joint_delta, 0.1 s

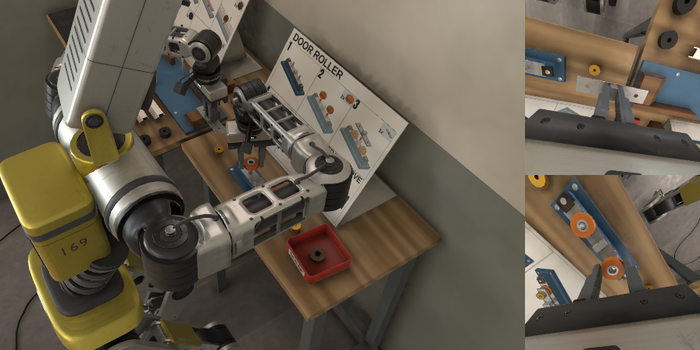R joints 86 5 -92 92 -94 88 -156, 377 62 78, 0 0 -100, -90 44 0, 37. L joints 74 62 -74 121 85 -96 56, 372 244 97, 0 0 -100, 4 100 0, 11. Torso joints 345. Base. Camera -83 -646 970, 38 55 -74, 83 -56 1

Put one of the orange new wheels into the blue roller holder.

R498487498487498498494494 L500500500500500500500489 B500500500
